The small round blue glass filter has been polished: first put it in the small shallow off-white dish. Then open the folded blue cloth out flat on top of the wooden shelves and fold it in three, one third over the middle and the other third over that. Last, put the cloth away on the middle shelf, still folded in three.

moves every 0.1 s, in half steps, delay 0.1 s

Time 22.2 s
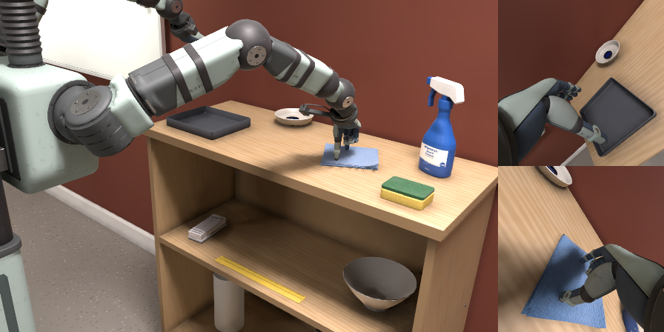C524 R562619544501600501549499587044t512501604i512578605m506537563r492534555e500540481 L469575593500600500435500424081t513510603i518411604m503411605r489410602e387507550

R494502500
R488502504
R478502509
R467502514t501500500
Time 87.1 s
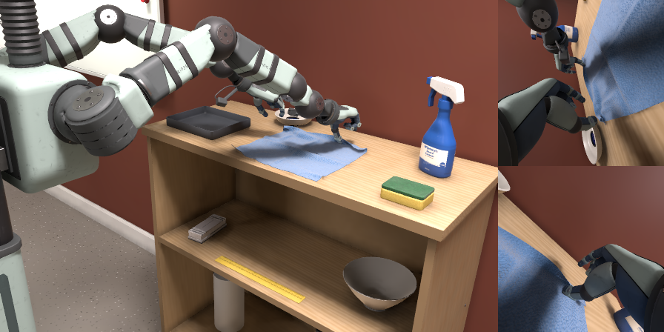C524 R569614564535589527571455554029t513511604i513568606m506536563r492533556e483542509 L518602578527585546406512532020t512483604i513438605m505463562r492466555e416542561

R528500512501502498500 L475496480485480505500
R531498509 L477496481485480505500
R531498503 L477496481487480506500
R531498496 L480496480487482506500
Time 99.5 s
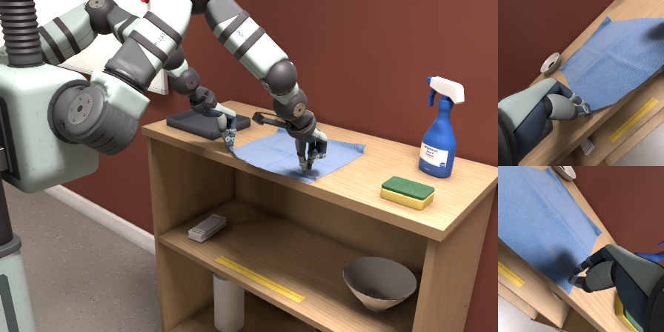C524 R536615512501600501566499575000t512530604i513548606m505536563r492534556e476517491 L490614551516598486429501429000t511464605i514457606m506463557r492466551e411537566

R499512502t500491500i499510500 Lm500500498r500499498
R498518499t500491500i499509500 Lm500500498r500499498
R498520499i500506500 Lm500499498r500499498
R498514499
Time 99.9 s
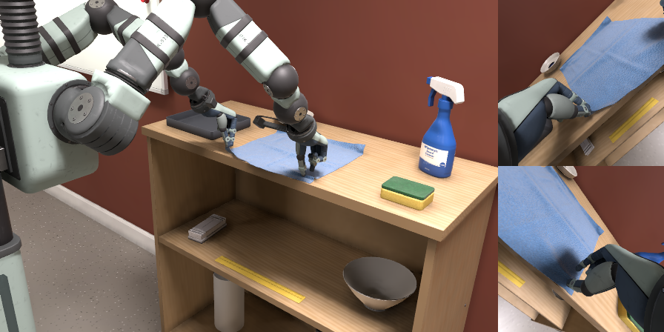C524 R537617512501600501566499575012t512522605i512557605m505537563r492534556e477518491 L490614551516598486429501429000t511464605i514457605m506463554r492465548e411537566

R498506499 Lr500499499
hold
hold
Rt501499500
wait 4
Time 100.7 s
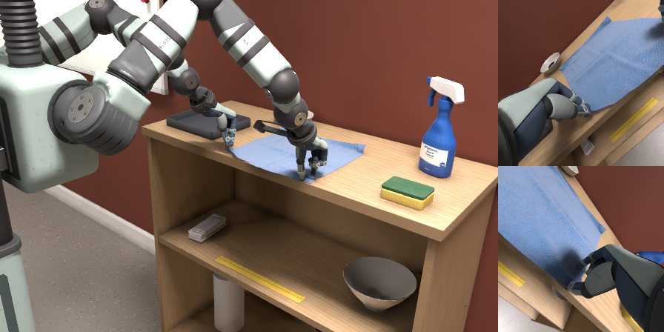C524 R537619512501600501566499575017t513519605i513560606m505537563r492534556e479519492 L490614551516598486429501429000t511464605i514457605m506462553r492464547e411537566

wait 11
Rt500498501
hold
hold
hold
Rt500499500
hold
hold
R496500499498500499500
R498502499497500501500
R497502501497500503500t500501500i500498500
R499502502t500505499i500495499r500500499
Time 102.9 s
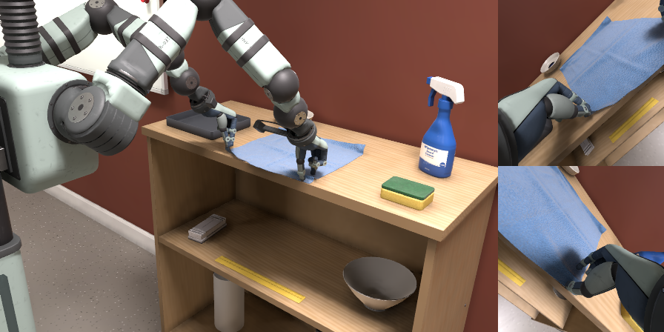C524 R537619512500600500566500575017t513519605i513560606m505537563r492534556e478519492 L490614551516598486429501429000t511464605i514457605m506462553r492464547e411537566

R501502503t501510498i501491498m500500498r500500498
R501502503t501514496i502487496m500500497r500500497
R502502505t501512497
R502500505m500500497r500500498
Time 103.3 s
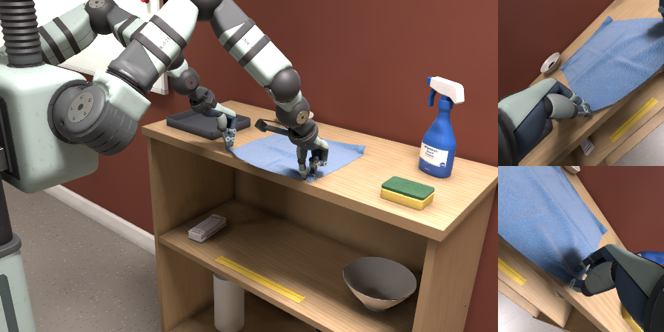C524 R537620512499600499566501575003t513528603i514551603m505537561r492534554e479520492 L490614551516598486429501429000t511464605i514457605m506462553r492464547e411537566

R502498505i500497500r500500498
R501500504m500500497r500500498
R501500504t500504499i500496499r500500498
R501502504m500500497r500500498
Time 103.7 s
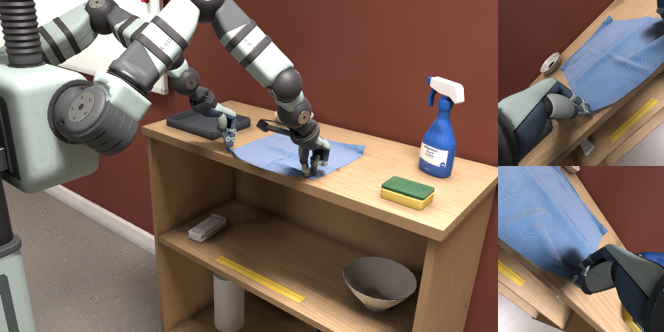C524 R538620514499600499566501575000t513533602i514546603m506537558r492534551e479521493 L490614551516598486429501429000t511464605i514457605m506462553r492464547e411537566

R502502505t501505499i501496499r500500498
R502502505m500500498r500501498
R502502505t501506499i501495499m500501498r500501498
hold
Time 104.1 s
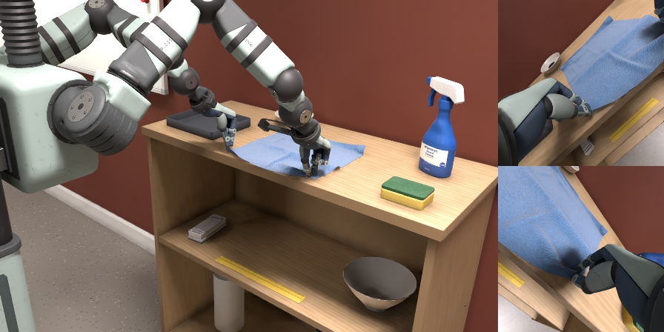C524 R539620515499600499566501575000t513533602i514546603m506537555r492534549e479521493 L490613551516598486429501429000t511464605i514457605m506462553r492464547e411537566

Ri500494498r500501499
Rt500507498
Ri501493498r500501499
hold
Rt501508498
hold
Rt501509497i501492497
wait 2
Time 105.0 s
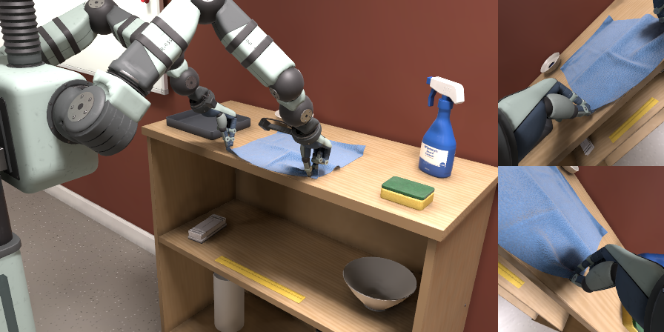C524 R539620515499600499566501575000t513533603i514546604m506538553r492536547e479521493 L490614551516598486429501429000t511464605i514457605m506462553r492464547e411537566

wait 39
R498502499
R498500499
hold
hold
R496498499
hold
R496496499
R492488497
R489480494
R488478493
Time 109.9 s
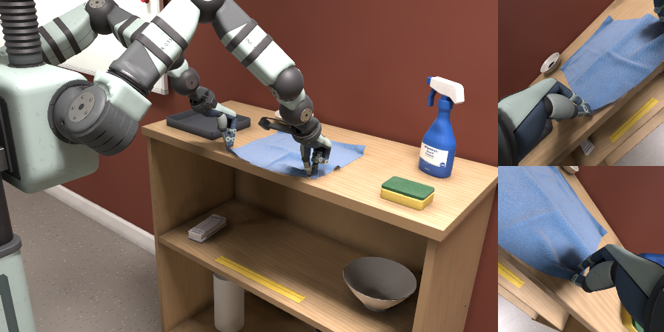C524 R539619515499600499566501575000t513533603i514546604m506538553r492536547e479520493 L490614551515598486429501429000t511464605i514457605m506462553r492464547e411537566

R489480496
hold
hold
hold
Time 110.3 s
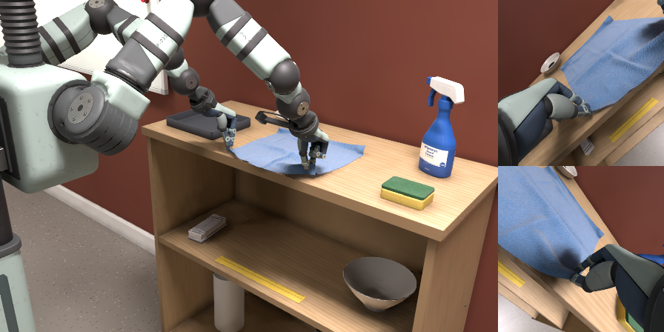C524 R537616514499600499566501575000t513533603i514546604m506538553r492536547e476518492 L490613551516598486429501429000t511464605i514457605m506462553r492464547e411537566

hold
hold
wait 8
R492496497 L492498499
R484496496 L484496496
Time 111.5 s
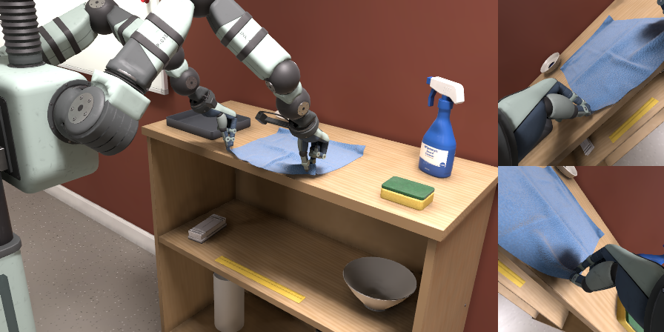C524 R537616514499600499566501575000t513533603i514546604m506538553r492536547e476518492 L490614551516598486429501429000t511464605i514457605m506462553r492464547e411537566

R473494492 L472494494
R463492491 L465494491
R459492489 L459494489
R457492489 L457496489
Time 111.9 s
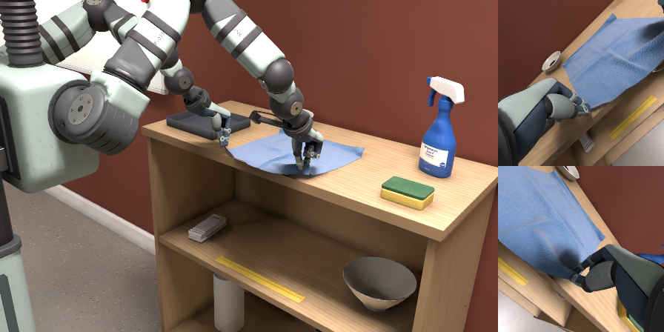C524 R533615513499600499566501575000t513533603i514546604m506538553r492536547e473516492 L486613550516598486429501429000t511464605i514457605m506462553r492464547e409535567

R460492488 L459496489
R462494488 L463494491t502499499i500501500m500501502r500501502
R469496491 L470496494t501500499i501500500m500501505r500502504
R479496494 L480496497t501498498i500501499m500501506r500502505
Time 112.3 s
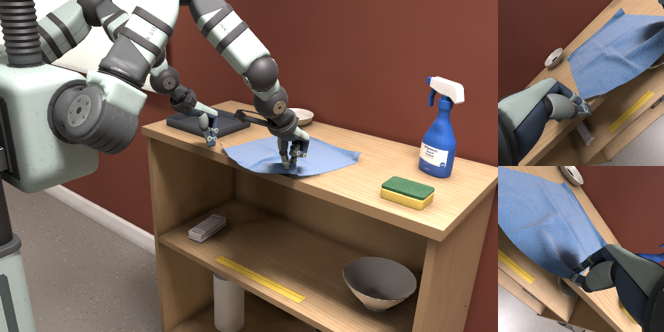C524 R525614510500600499566501575000t513533603i514546604m506538553r492536547e469512492 L478612547516598486429501429000t511465605i514457605m506462553r492464547e406532569

L490498498t501496498i501503499m500500505r500501505
R496498499 Lt501495498r500500503
Lt501495499i500501500
Lt501496499m500500501
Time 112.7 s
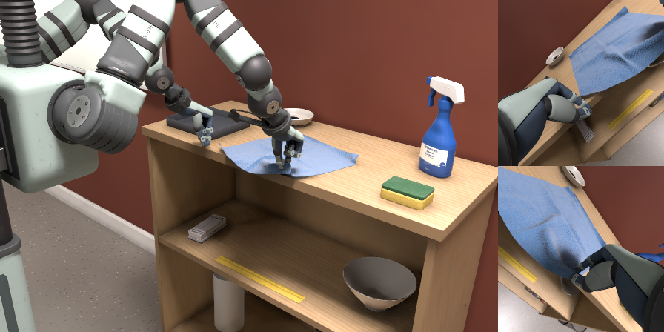C524 R523613510499600499566501575000t513533603i514546604m506538553r492536547e467512492 L475612547516598486429501429000t512467605i515458605m506463560r492466553e405532569

Lt501494498i500502499
Lt501494498i501504499m500500499r500500499
Lm500500498
Lr500500498
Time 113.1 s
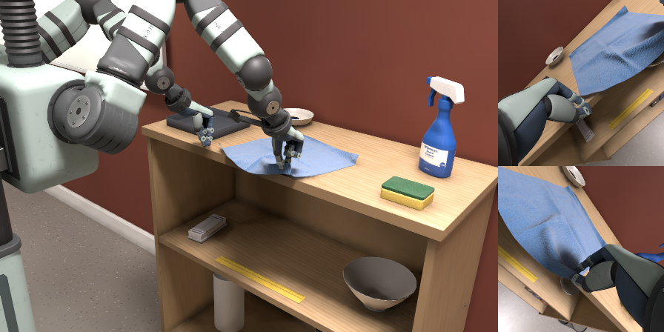C524 R523613510499600499566501575000t513533603i514546604m506538553r492536547e467512492 L475612547516598486429501429000t512465604i515456606m506463560r492466553e405532569

Lm500500498
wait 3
Li500504498
hold
Li500503498
